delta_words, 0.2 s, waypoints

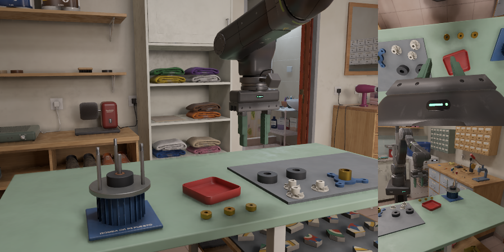R 155 156 755, 1 100 0, -94 1 -34, 47. Camera 318, 0 16 99, 100 1 0

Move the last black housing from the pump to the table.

R left 46 up 17 near 10 tipaway 0 open 5
